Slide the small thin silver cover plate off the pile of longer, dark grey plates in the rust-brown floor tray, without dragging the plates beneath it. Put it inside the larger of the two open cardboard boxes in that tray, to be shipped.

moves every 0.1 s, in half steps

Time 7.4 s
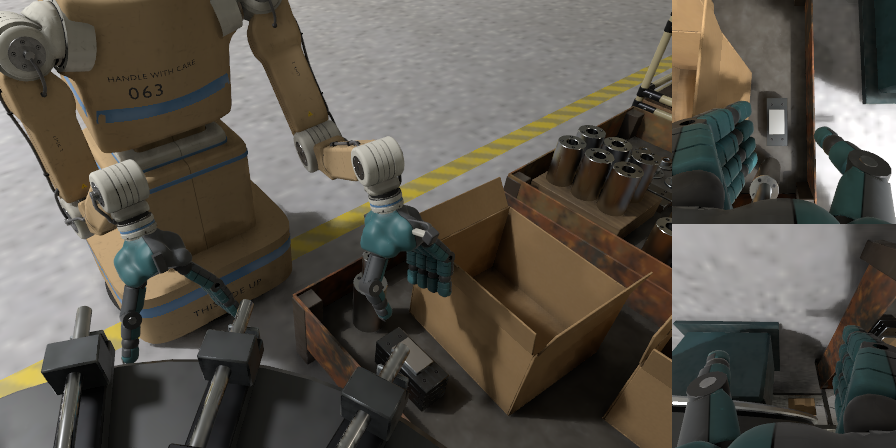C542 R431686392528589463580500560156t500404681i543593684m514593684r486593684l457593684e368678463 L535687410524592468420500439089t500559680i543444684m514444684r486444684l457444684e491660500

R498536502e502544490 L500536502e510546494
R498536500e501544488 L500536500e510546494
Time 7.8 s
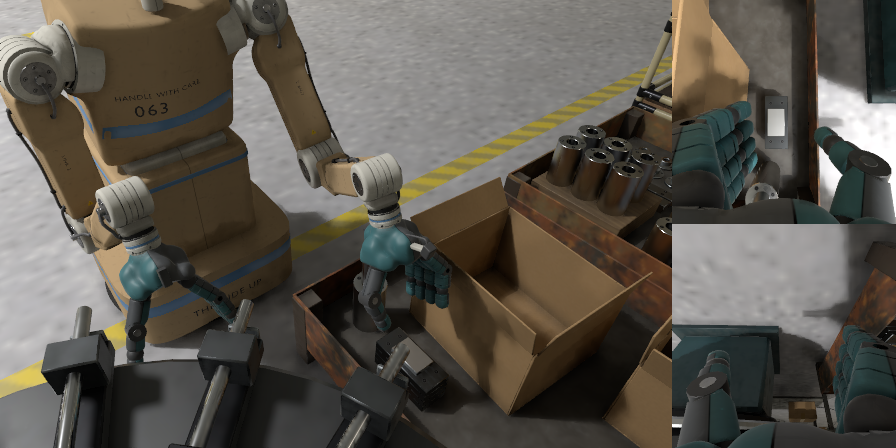C542 R431695392528589463580500560156t500404681i543593684m514593684r486593684l457593684e368687461 L535695410524592468421500439089t500559680i543444684m514444684r486444684l457444684e493671500

R500528500e503544486 L500526500e512544491
R500520500e505540482 L500518500e514540491
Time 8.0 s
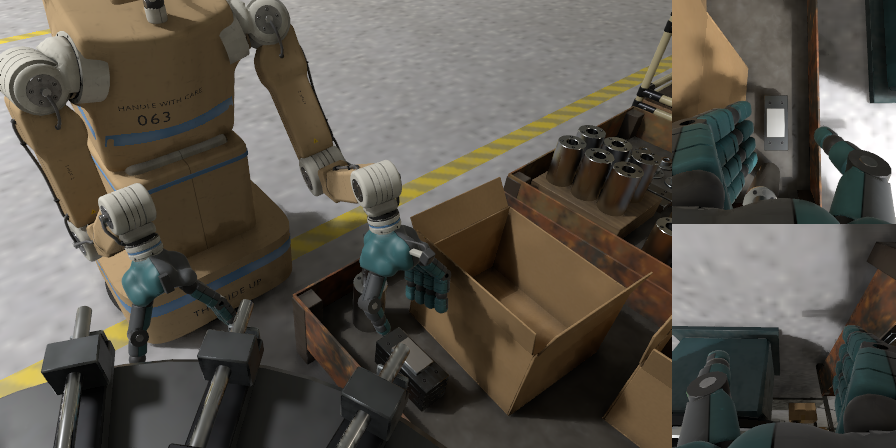C542 R431698391528588463580500560156t500404681i543593684m514593684r486593684l457593684e369692460 L536698410524592468420500439089t500559680i543444684m514444684r486444684l457444684e494676499

R500514502e503528486 L500512500e510528494
R500506500
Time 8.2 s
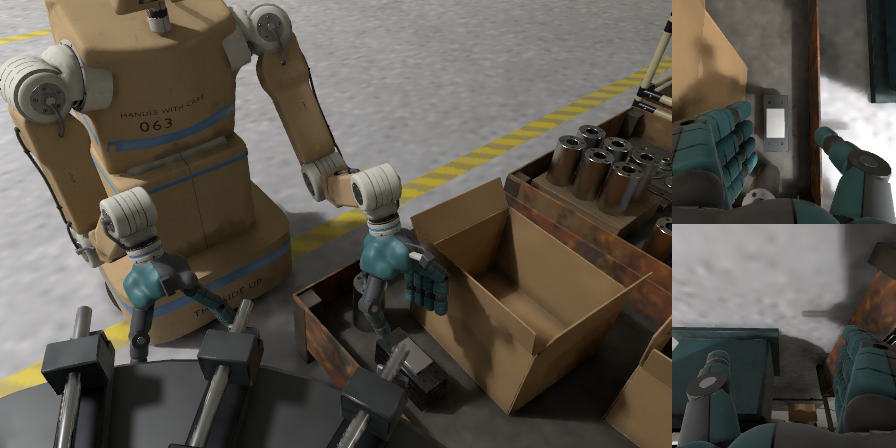C542 R431700392528588463580500560156t500404681i543593684m514593684r486593684l457593684e369696459 L536699410525592468420500439089t500559680i543444684m514444684r486444684l457444684e495680498

R500498500
hold
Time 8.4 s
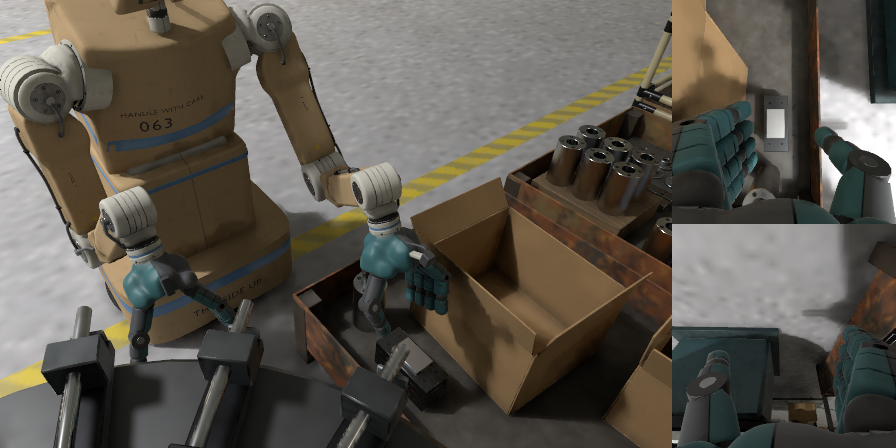C542 R432699391528588463580500560156t500404681i543593684m514593684r486593684l457593684e369696458 L536699410525591468420500439089t500559680i543444684m514444684r486444684l457444684e495679498

R500500502500500500500 L498502502500500500500
hold
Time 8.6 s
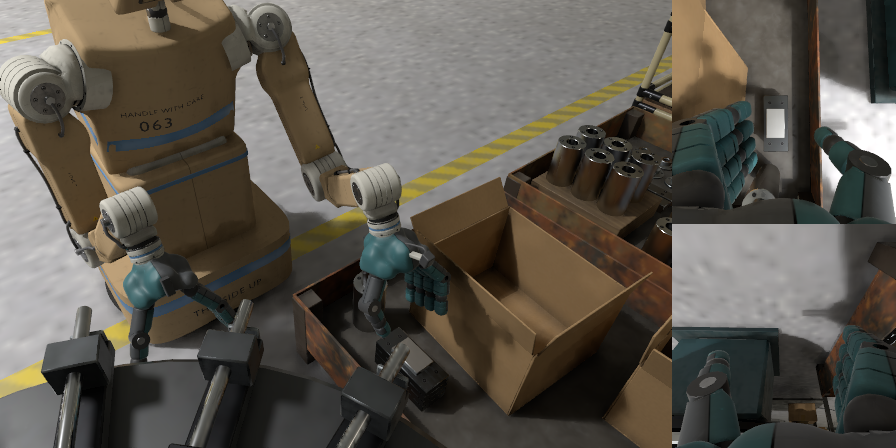C542 R432699391528588463580500560156t500404681i543593684m514593684r486593684l457593684e369696458 L536699410525591468420500439089t500559680i543444684m514444684r486444684l457444684e495680498

hold
L502508500504500502500t500497500i500503500m500503500r500503500l500503500
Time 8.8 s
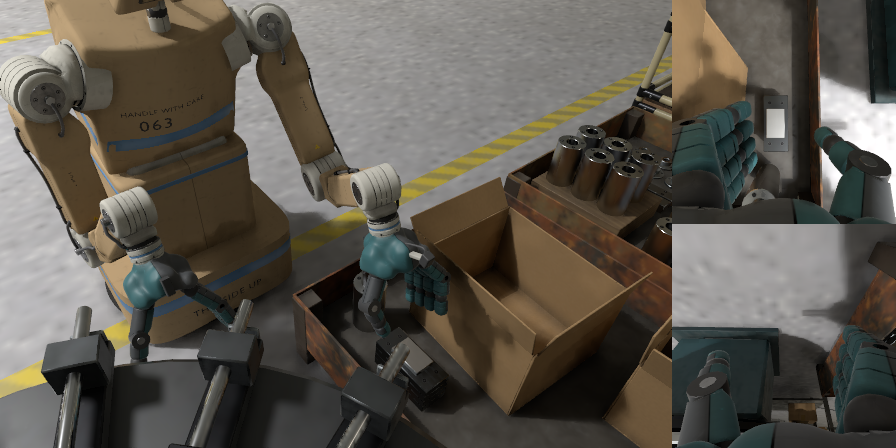C542 R432699391528588463580500560156t500404681i543593684m514593684r486593684l457593684e369696458 L536699410525592468420500439089t500559680i543444684m514444684r486444684l457444684e495680498

L506516500508500504500t500495500i500509500m500509500r500509500l500509500
L508522498512500503500i500510500m500510500r500510500l500510500
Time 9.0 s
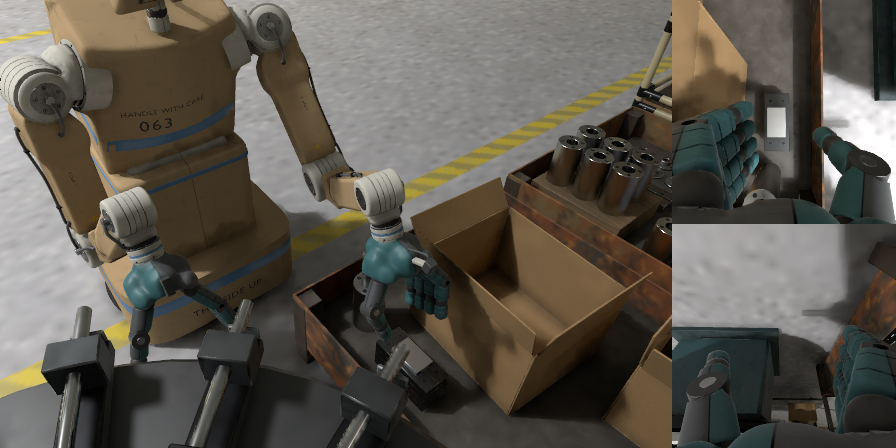C542 R432699391528588463580500560156t500404681i543593684m514593684r486593684l457593684e369696459 L537702410523593472421502439082t500557680i543449684m514449684r486449684l457449684e496679497

L508524498514498505500t500495500i500505500m500505500r500505500l500505500
L508528498516498505500t500495500i500504500m500504500r500504500l500504500
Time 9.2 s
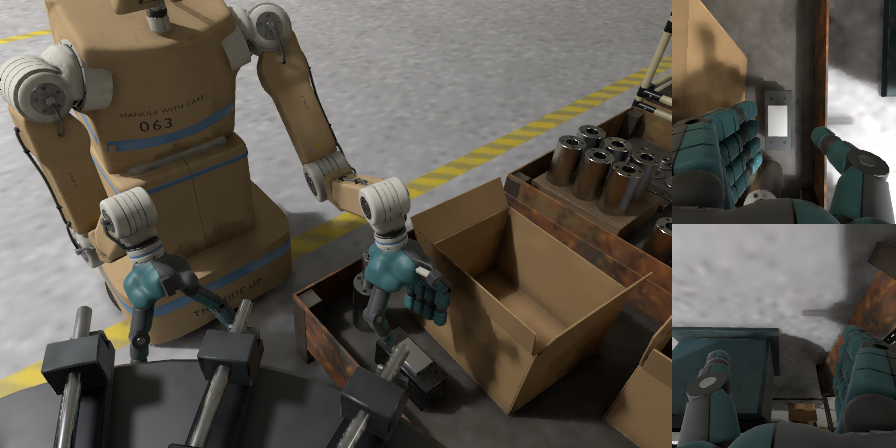C542 R432699391528588463580500560156t500404681i543593684m514593684r486593684l457593684e369696459 L538706410521595478421503439077t500555680i543452684m514452684r486452684l457452684e496677495

L510530498516500505500t500495500
L508532498516500505500t500495500
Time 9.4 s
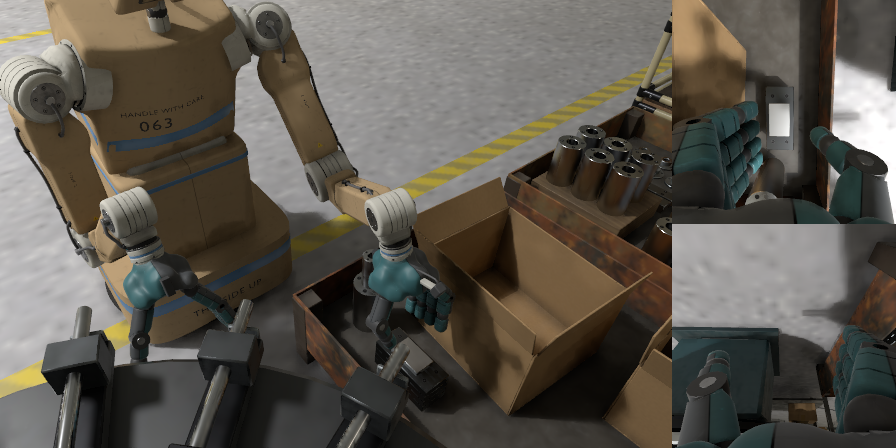C542 R432700391528588463580500560156t500404681i543593684m514593684r486593684l457593684e369696459 L539709409519597484421506439073t500552680i543454684m514454684r486454684l457454684e497675492

L510532500516498505500t500495500i500502500m500502500r500502500l500502500
L508532500516498505500t500498500i500501500m500501500r500501500l500501500
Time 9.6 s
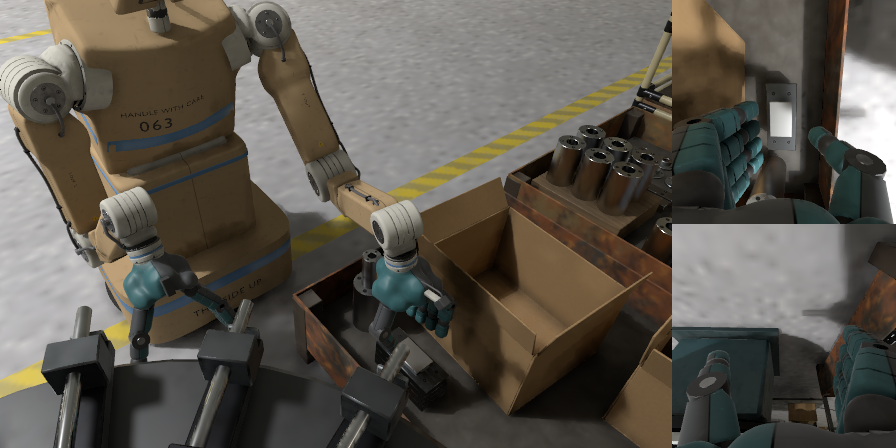C542 R432700391528588463580500560156t500404681i543593684m514593684r486593684l457593684e369696459 L540714409517598491421508439070t500550680i543454684m514454684r486454684l457454684e498672489

L508532500514500505500t500498500
L506530500512500503500t500499500
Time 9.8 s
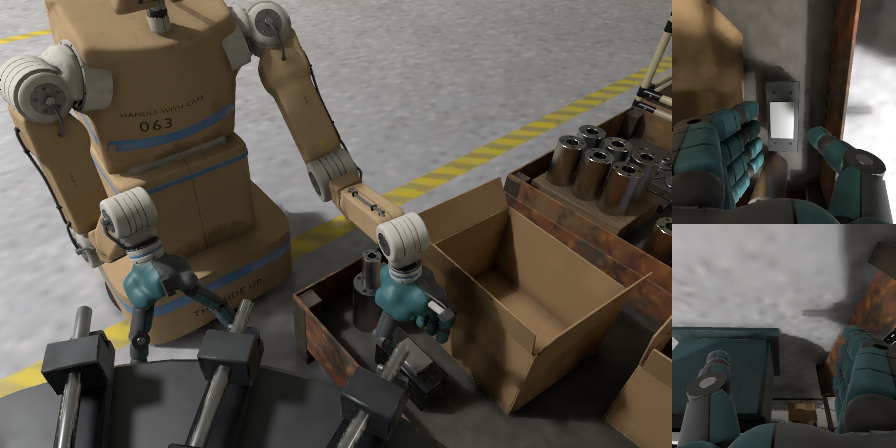C542 R432700391528588463580500560156t500404681i543593684m514593684r486593684l457593684e369696459 L541718409514599497421510440069t500550680i543455684m514455684r486455684l457455684e499670486

L506530500512500503500
L504528498510500504500
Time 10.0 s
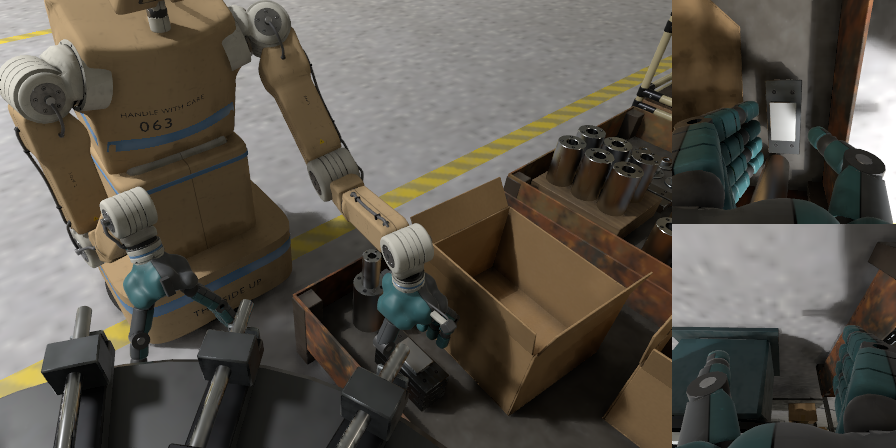C542 R432700391528588463580500560156t500404681i543593684m514593684r486593684l457593684e369696459 L541721409513599502421511440069t500549680i543455684m514455684r486455684l457455684e500668484

L504524500508500502500
L502522500506500502500
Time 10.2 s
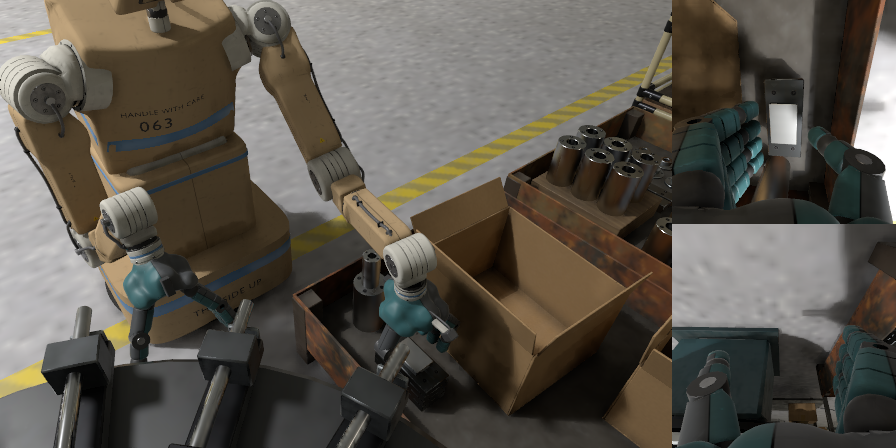C542 R432700391528588463580500560156t500404681i543593684m514593684r486593684l457593684e369696459 L542725409512599505421512440069t500549680i543455684m514455684r486455684l457455684e500666482

L500518498504500502500
L500516502504500500500
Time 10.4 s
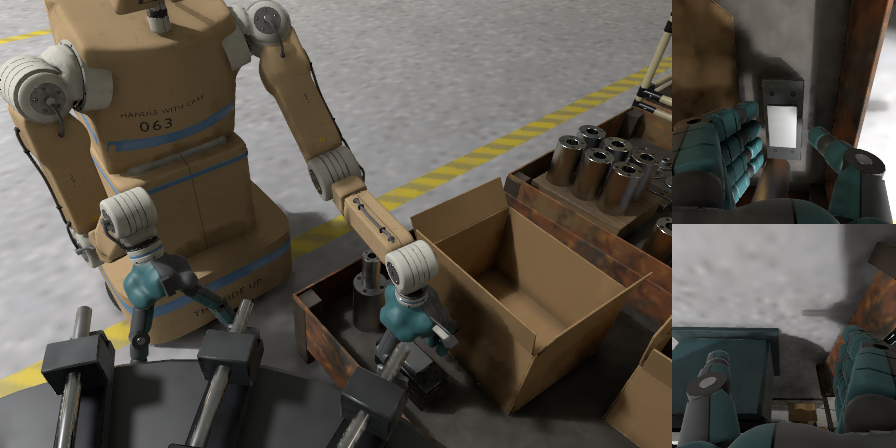C542 R432700391528588463580500560156t500404681i543593684m514593684r486593684l457593684e369696459 L542727409511599507421513441069t500549680i543455684m514455684r486455684l457455684e500664480

L500512502502500500500
L498510502
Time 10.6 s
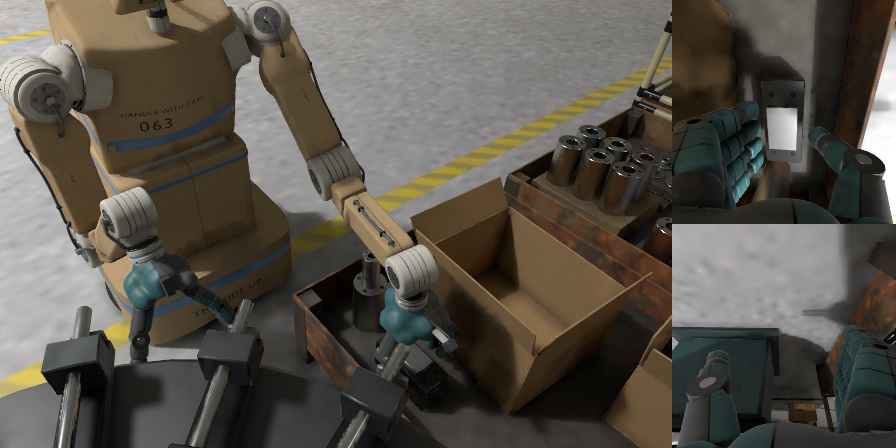C542 R432700391528588463580500560156t500404681i543593684m514593684r486593684l457593684e369696459 L542729409511599508421513441069t500549680i543455684m514455684r486455684l457455684e500663479

L498510502
hold
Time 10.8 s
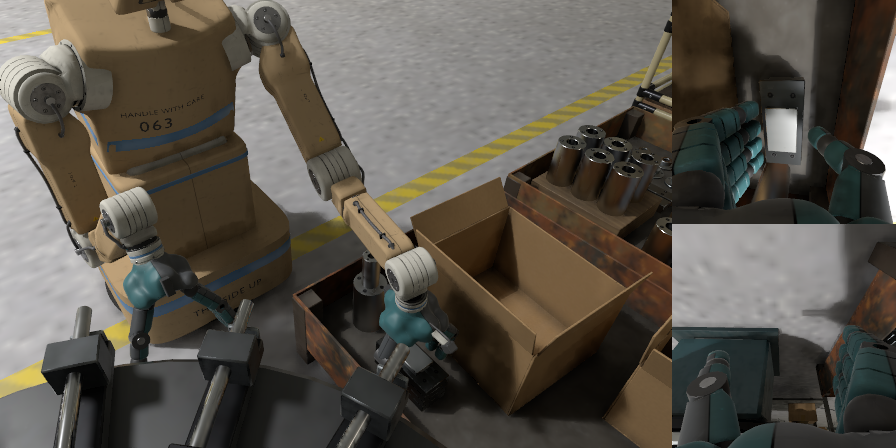C542 R432700391528588463580500560156t500404681i543593684m514593684r486593684l457593684e369696459 L542730409511599508421513441069t500549680i543455684m514455684r486455684l457455684e500663479

hold
hold
hold
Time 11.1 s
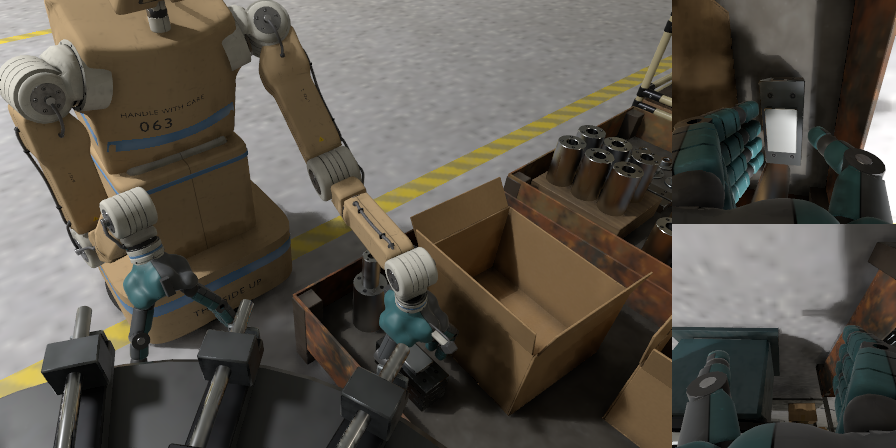C542 R432700391528588463580500560156t500404681i543593684m514593684r486593684l457593684e369696459 L542730409511599508421513441069t500549680i543455684m514455684r486455684l457455684e500663479

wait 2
L500498502
hold
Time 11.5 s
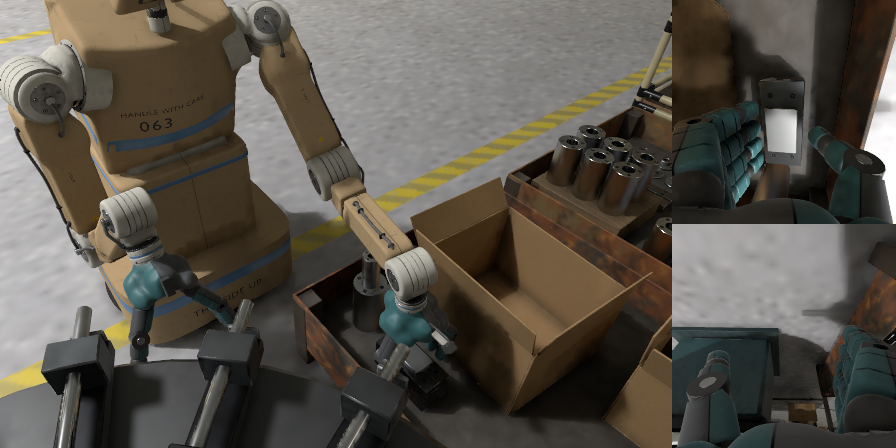C542 R432700391528588463580500560156t500404681i543593684m514593684r486593684l457593684e369696459 L542730409511599508421513441069t500549680i543455684m514455684r486455684l457455684e500663479

L498498502
L498500502
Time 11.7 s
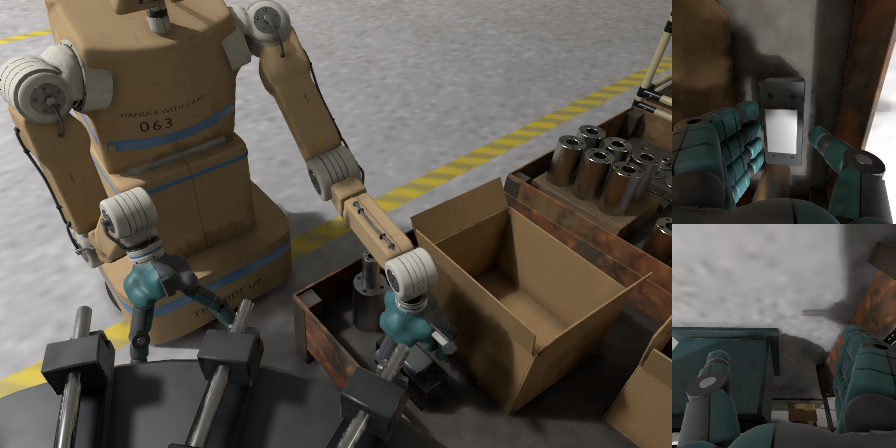C542 R432700391528588463580500560156t500404681i543593684m514593684r486593684l457593684e369696459 L542731409511599507421513441069t500549680i543455684m514455684r486455684l457455684e500663479

L498502502
L498502502
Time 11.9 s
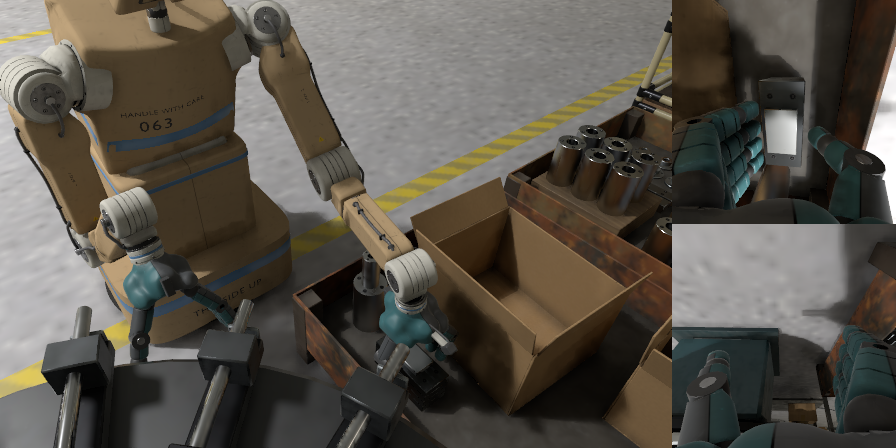C542 R432700391528588463580500560156t500404681i543593684m514593684r486593684l457593684e369696459 L542731409511599508421513441069t500549680i543455684m514455684r486455684l457455684e500664479

L498502502500498500500
L498504504
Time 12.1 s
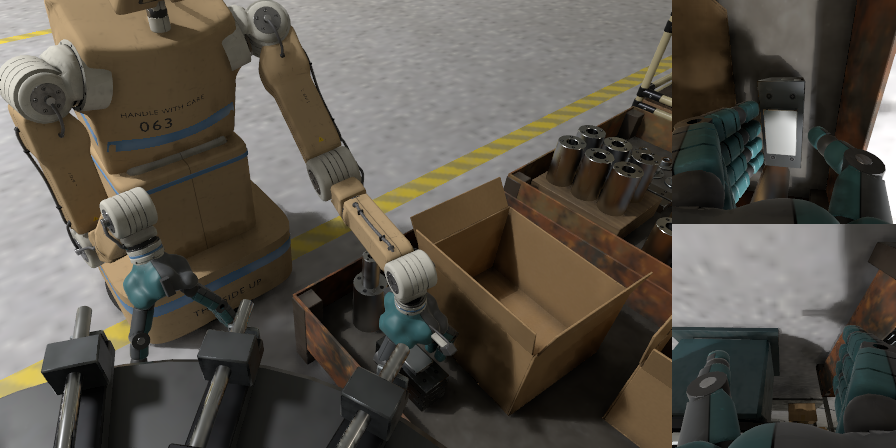C542 R432700391528588463580500560156t500404681i543593684m514593684r486593684l457593684e369696459 L542732409511599508421513440069t500549680i543455684m514455684r486455684l457455684e499663479

L498504502500500500500
L498502502
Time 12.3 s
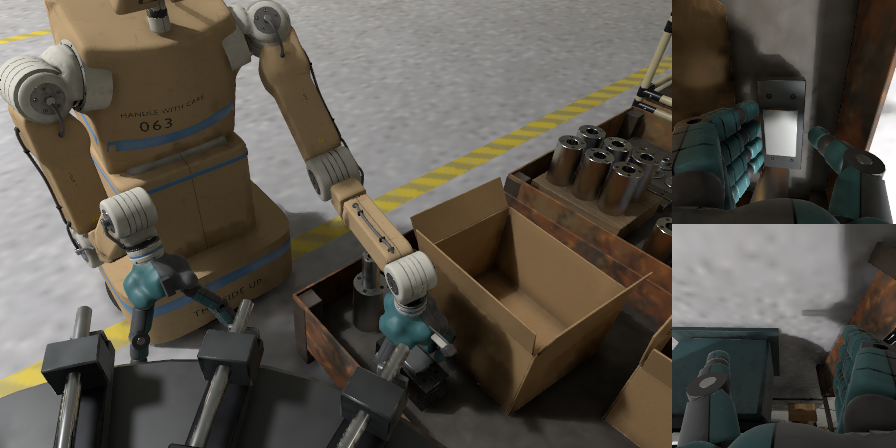C542 R432700391528588463580500560156t500404681i543593684m514593684r486593684l457593684e369696459 L542733409511599508421513440069t500549680i543455684m514455684r486455684l457455684e499663479

L500500502
L500502502
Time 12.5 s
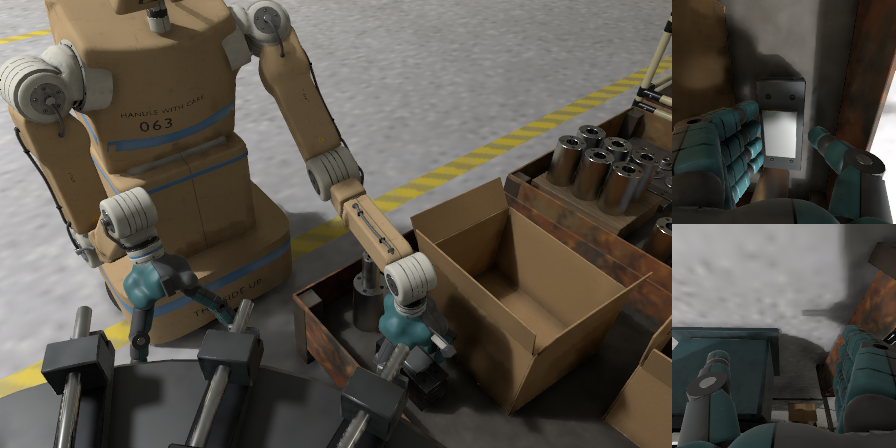C542 R432700391528588463580500560156t500404681i543593684m514593684r486593684l457593684e369696459 L542733409511599508421513440069t500549680i543455684m514455684r486455684l457455684e499663479

L500502504
hold
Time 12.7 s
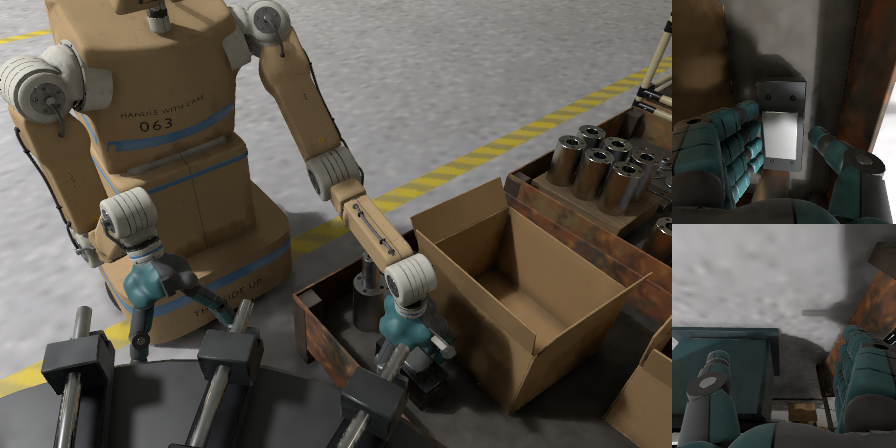C542 R432700391528588463580500560156t500404681i543593684m514593684r486593684l457593684e369696459 L542734409511599508421513440069t500549680i543455684m514455684r486455684l457455684e499663479

hold
L498496502
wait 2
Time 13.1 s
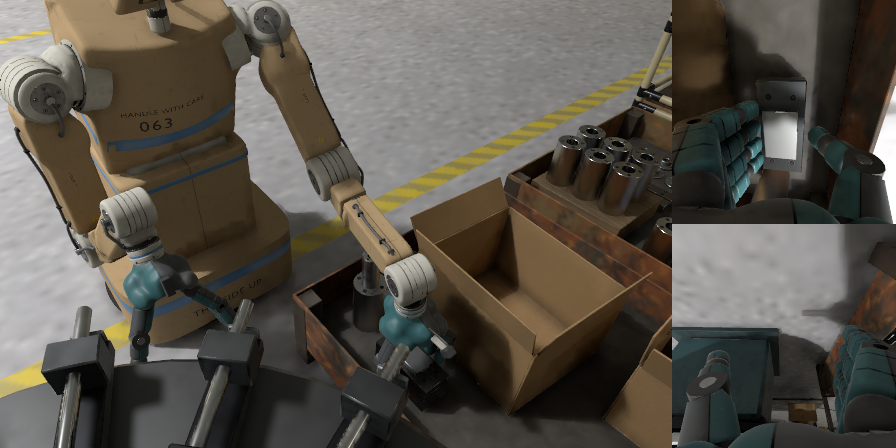C542 R432700391528588463580500560156t500404681i543593684m514593684r486593684l457593684e369696459 L542734409511599508421513440069t500549680i543455684m514455684r486455684l457455684e499664479

L498496500
L496496500
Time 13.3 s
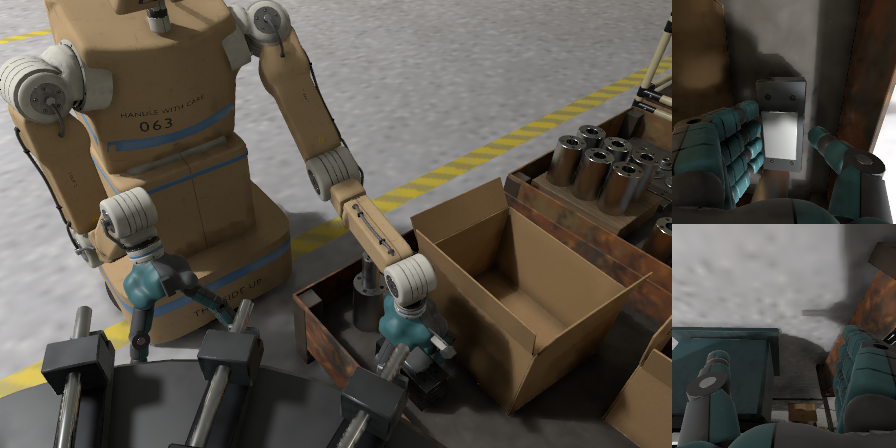C542 R432700391528588463580500560156t500404681i543593684m514593684r486593684l457593684e369696459 L542734409511599508421513440069t500549680i543455684m514455684r486455684l457455684e499663479

L496496500
L496498500
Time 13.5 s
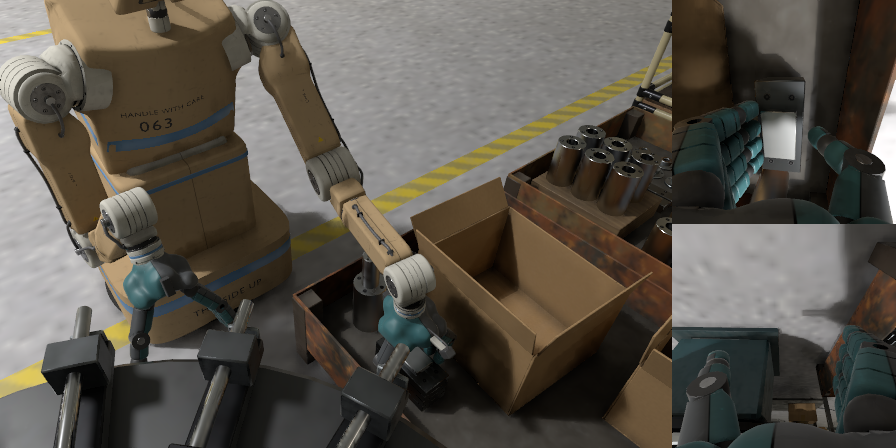C542 R432700391528588463580500560156t500404681i543593684m514593684r486593684l457593684e369696459 L541734409511599508421513440069t500549680i543455684m514455684r486455684l457455684e499664479

L494498498
L492496498
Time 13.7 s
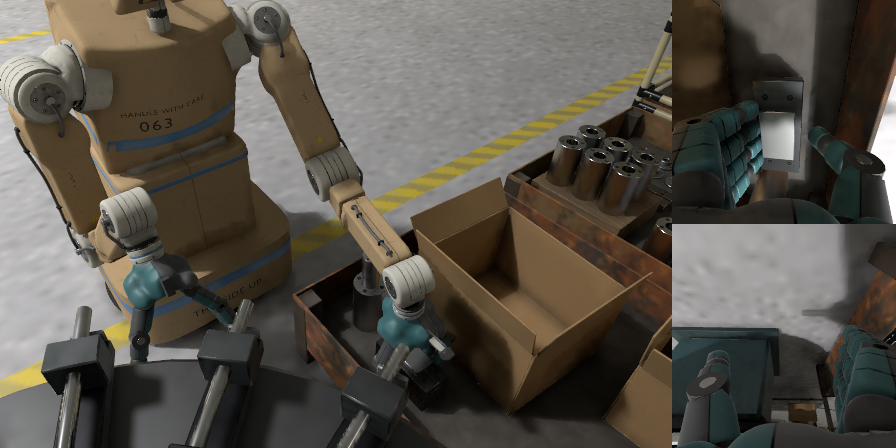C542 R432700391528588463580500560156t500404681i543593684m514593684r486593684l457593684e369696459 L541735408511599508421513440069t500549680i543455684m514455684r486455684l457455684e499663478

L492494498
L494494498
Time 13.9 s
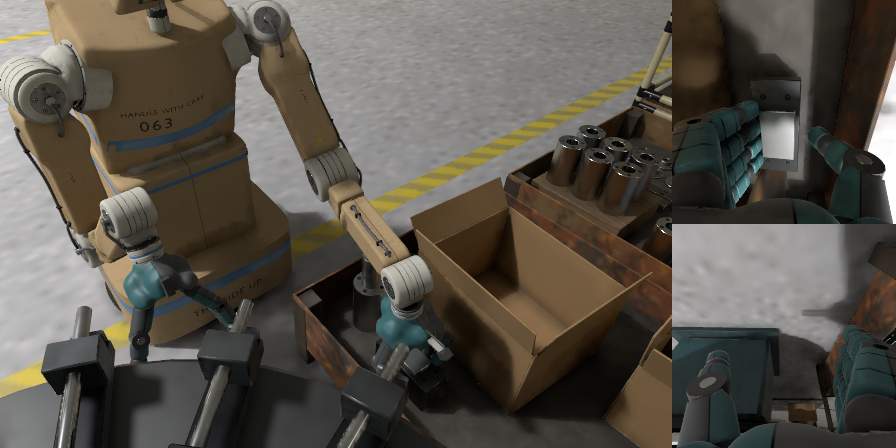C542 R432700391528588463580500560156t500404681i543593684m514593684r486593684l457593684e369696459 L540735408511599508421513440069t500549680i543455684m514455684r486455684l457455684e498664478

L494496498
L494496498
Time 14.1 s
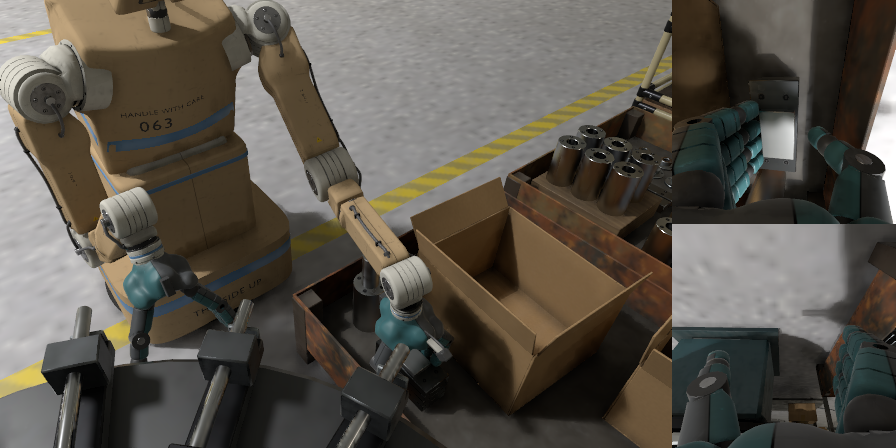C542 R432700391528588463580500560156t500404681i543593684m514593684r486593684l457593684e369696459 L540735408511599508421513440069t500549680i543455684m514455684r486455684l457455684e498663478

L494496498
L492496496
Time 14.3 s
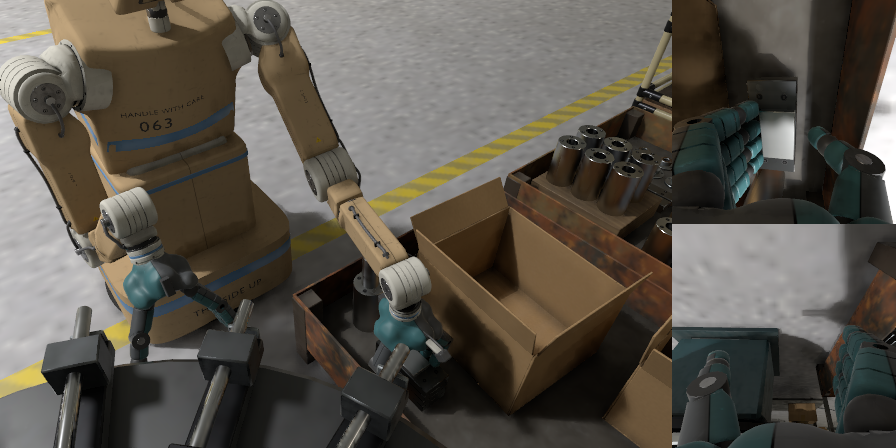C542 R432700391528588463580500560156t500404681i543593684m514593684r486593684l457593684e369696459 L539735407511599508421513440069t500549680i543455684m514455684r486455684l457455684e498663478

L494496498
L494496498
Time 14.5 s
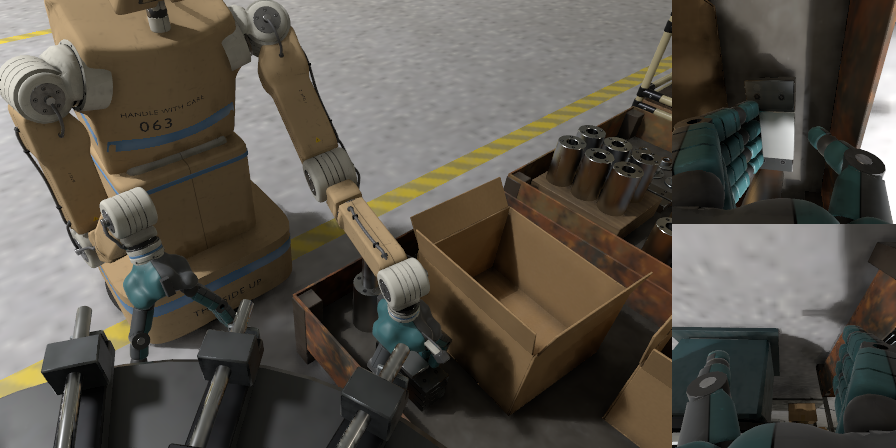C542 R432700391528588463580500560156t500404681i543593684m514593684r486593684l457593684e369696459 L539735407511599508421513440069t500549680i543455684m514455684r486455684l457455684e497663477

L494496498
L494496498
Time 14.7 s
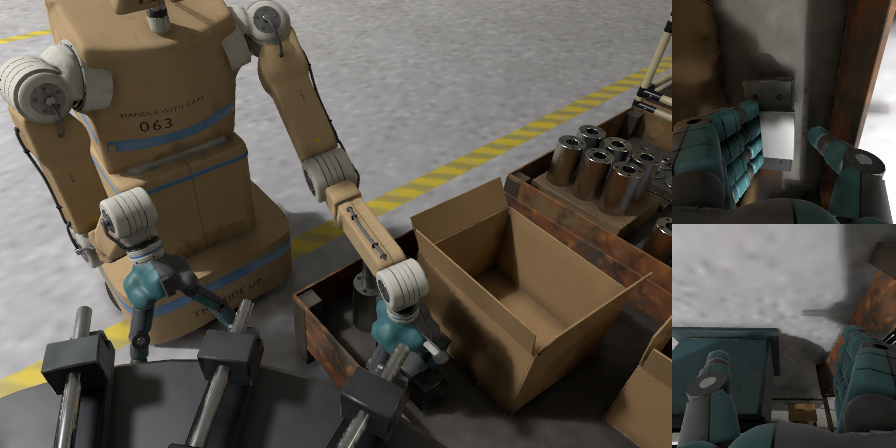C542 R432700391528588463580500560156t500404681i543593684m514593684r486593684l457593684e369696459 L538735406511599508421513440069t500549680i543455684m514455684r486455684l457455684e497663477

hold
L498496500l500500499
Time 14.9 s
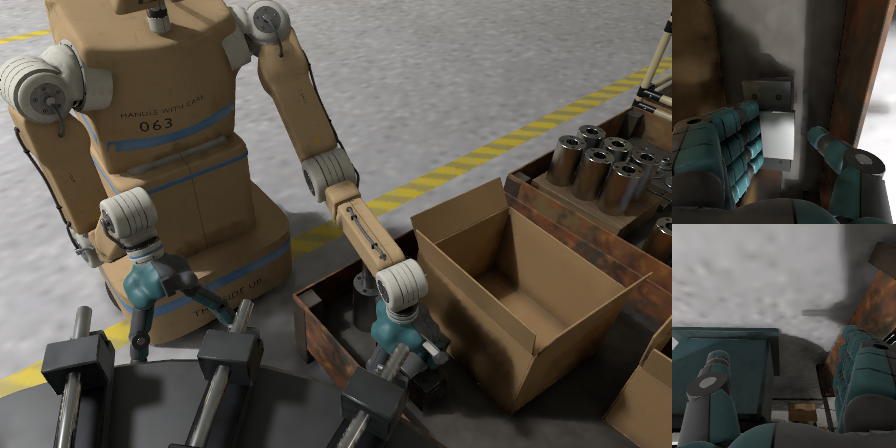C542 R432700391528588463580500560156t500404681i543593684m514593684r486593684l457593684e369696459 L538735406511599508421513440069t500549680i543455684m514455684r486455684l457455684e497663477

L498496500
hold
Lr500499500
Ll500499500
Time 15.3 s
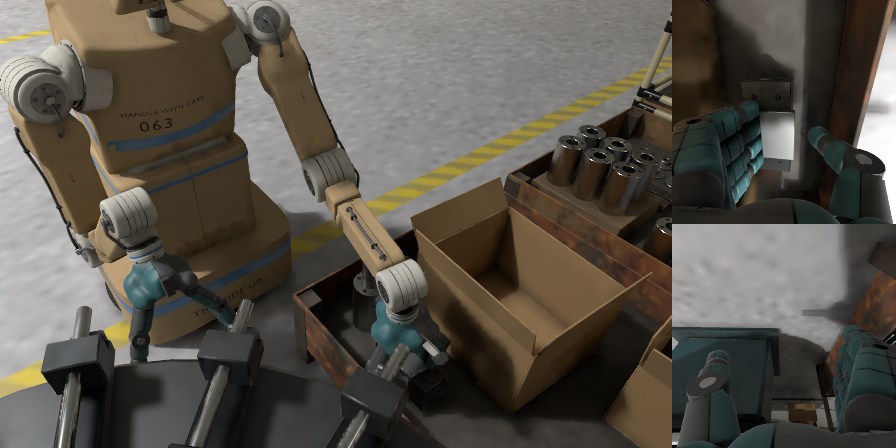C542 R432700391528588463580500560156t500404681i543593684m514593684r486593684l457593684e369696459 L538735406511599508421513440069t500549680i543455684m514455684r486455684l457455684e497663476

Lt500499500i500501500m500501500r500501500l500501500
Lt500493500i500507500m500507500r500507500l500507500
Lt500488500i500512500m500512500r500512500l500512500
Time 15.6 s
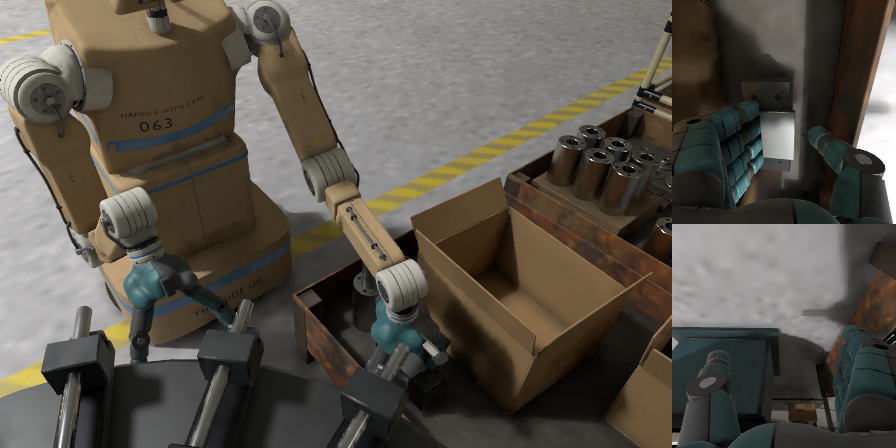C542 R432700391528588463580500560156t500404681i543593684m514593684r486593684l457593684e369696459 L538735406511599508421513440067t500548680i543456684m514456684r486456684l457456684e497663476

L498494502t500488500i500512500m500512500r500512500l500512500
L498496502t500496500i500501500m500501500r500501500l500501500
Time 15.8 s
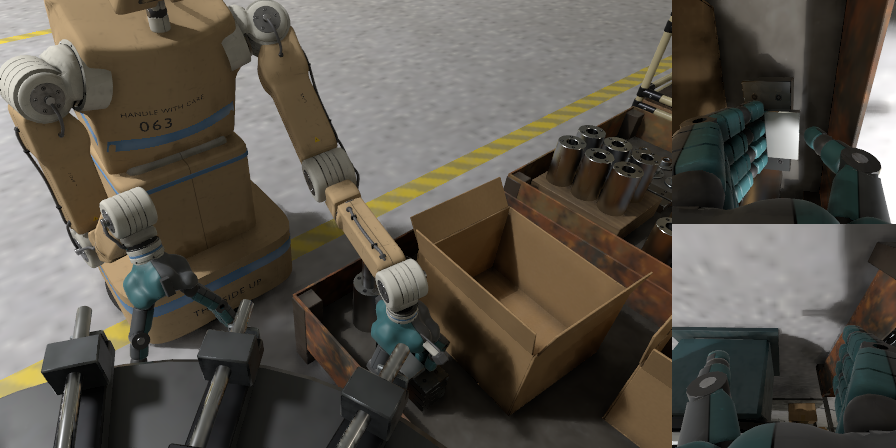C542 R432700391528588463580500560156t500404681i543593684m514593684r486593684l457593684e369696459 L538734406511599508421514440053t500542681i543463684m514463684r486463684l457463684e497662476

Lt500495499i500502499m500502499r500502499l500502499
Lt500490498i500505499m500505499r500505499l500505499
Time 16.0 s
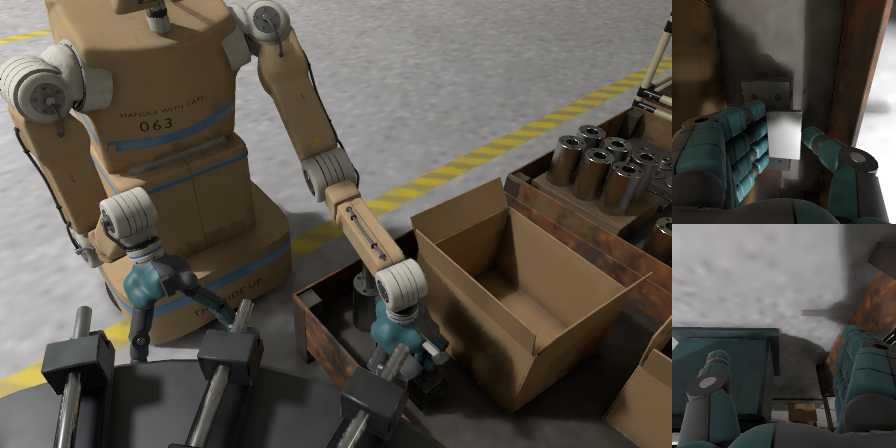C542 R432700391528588463580500560156t500404681i543593684m514593684r486593684l457593684e369696459 L538734406511599508421513440051t500540681i543463684m514463684r486463684l457463684e497662476

Lt500485497i500508499m500508499r500508499l500508499
Lt500487497i500507499m500507499r500507499l500507499
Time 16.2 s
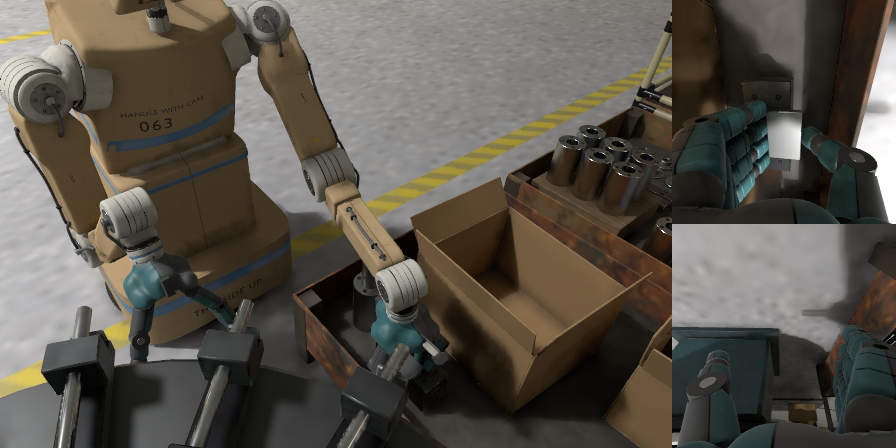C542 R432700391528588463580500560156t500404681i543593684m514593684r486593684l457593684e369696459 L538734406511599508421514440046t500537680i543466683m514466683r486466683l457466683e497662476

Lt500487497m500507499r500507499
Li500507499l500507499
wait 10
L496496502
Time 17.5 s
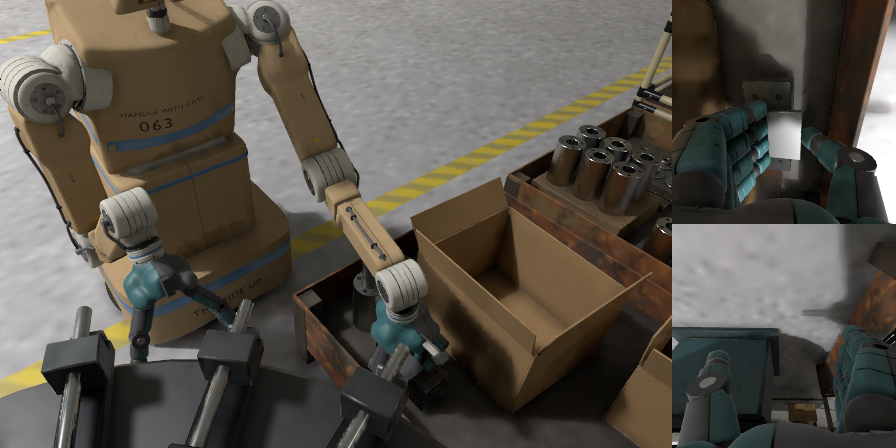C542 R432700391528588463580500560156t500404681i543593684m514593684r486593684l457593684e369696459 L538734406511599508421514440045t500537680i543466684m514466684r486466684l457466684e497662476

hold
L496496500
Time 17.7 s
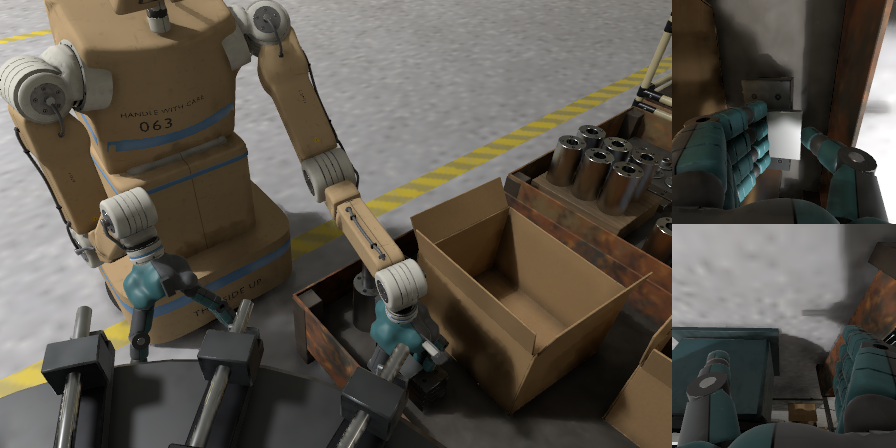C542 R432700391528588463580500560156t500404681i543593684m514593684r486593684l457593684e369696459 L538734406511599508421514440045t500537680i543466684m514466684r486466684l457466684e497663476

L494496498
L492496498
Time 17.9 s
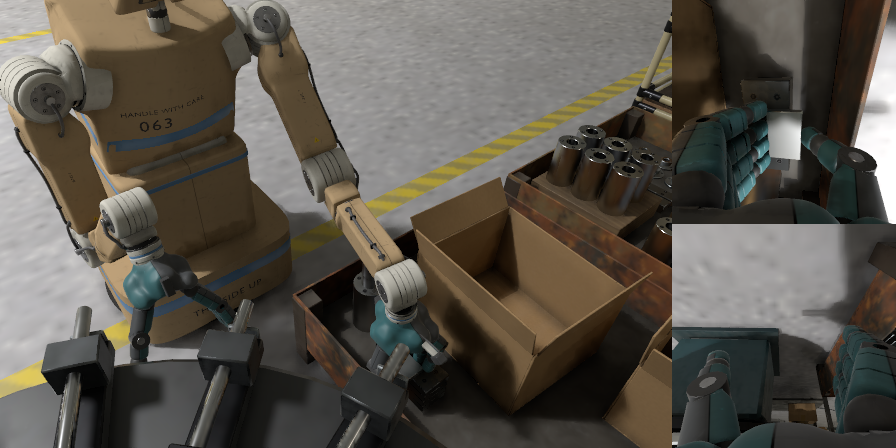C542 R432700391528588463580500560156t500404681i543593684m514593684r486593684l457593684e369696459 L537734406511599508421514440045t500537680i543466684m514466684r486466684l457466684e497663476

L494496498
L494496498
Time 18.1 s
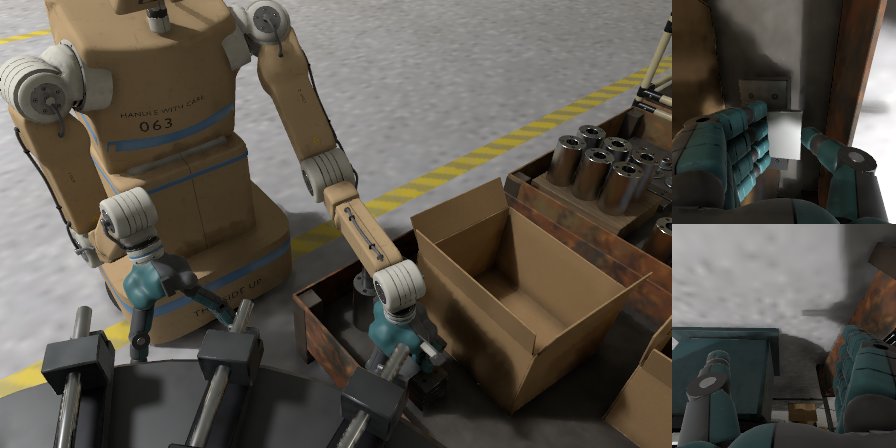C542 R432700391528588463580500560156t500404681i543593684m514593684r486593684l457593684e369696459 L537734405511599508421514440045t500537680i543466684m514466684r486466684l457466684e496662476

L494496498
L494496498498500502500
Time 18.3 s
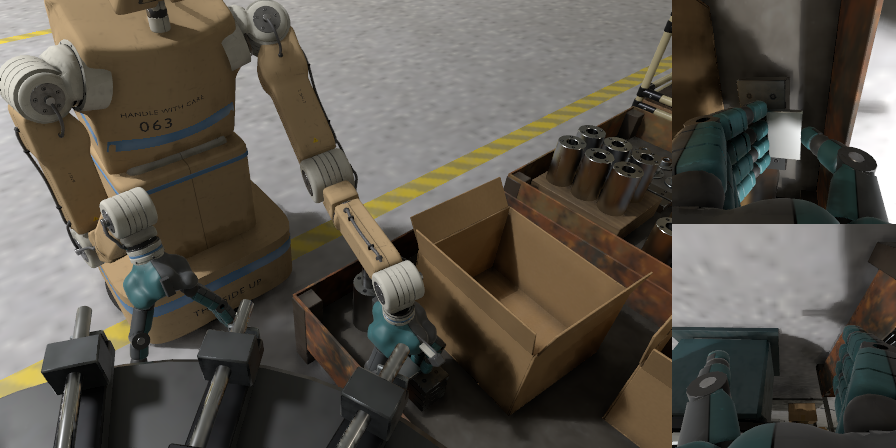C542 R432700391528588463580500560156t500404681i543593684m514593684r486593684l457593684e369696459 L536734405511599508421514440045t500537680i543466684m514466684r486466684l457466684e496662476

L496494498496500504500
L496494498496500506500
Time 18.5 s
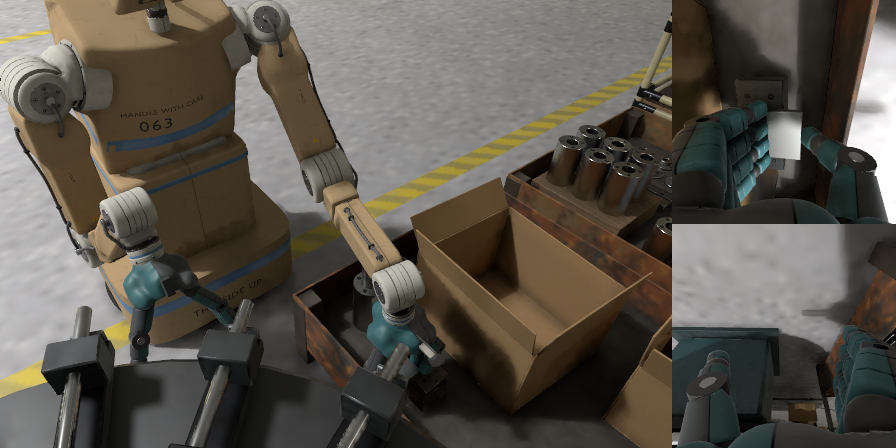C542 R432700391528588463580500560156t500404681i543593684m514593684r486593684l457593684e369696459 L535734404509599507421512440045t500537680i543466684m514466684r486466684l457466684e496662476

L496494500496500506500
L494494500494500506500
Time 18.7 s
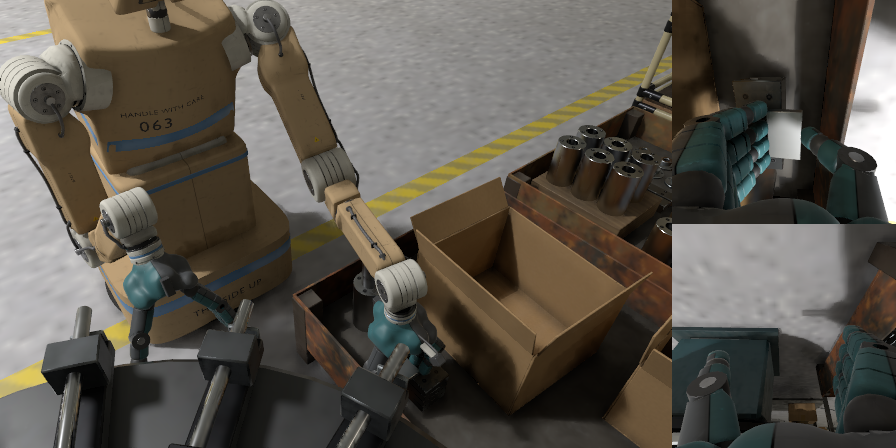C542 R432700391528588463580500560156t500404681i543593684m514593684r486593684l457593684e369696459 L535734404507600506421509440045t500537680i543466684m514466684r486466684l457466684e497662476

L494492500494500506500
L494492500494500506500
